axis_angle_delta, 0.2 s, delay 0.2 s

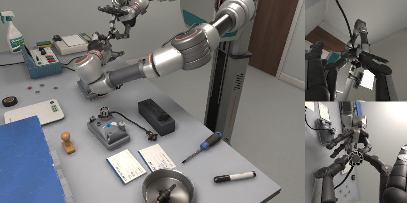R 535 91 323, 64 70 -31, 42 1 91, 29, tips 0 -25 145, 23 100 132, 0 22 146, -23 102 129. L 584 119 298, -41 -91 6, 52 -18 83, 0, tips 0 11 143, 23 -78 145, 0 -5 143, -23 -78 145. Camera 708 1092 630, -26 -80 -55, -95 32 0

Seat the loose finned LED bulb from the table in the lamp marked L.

right position: 0.0 0.0 0.0; gripper: 1.1; thumb: 0.0 3.2 -1.6; index: 0.0 -0.8 0.7; middle: 0.0 -4.5 -2.7; ring: 0.0 -0.9 0.8
left position: 0.0 0.0 0.0; rotation: -0.95 -0.21 -0.22 0.1; thumb: 0.0 -2.6 -1.6; index: 0.0 0.0 -0.1; middle: 0.0 3.2 -2.2; ring: 0.0 0.0 0.0
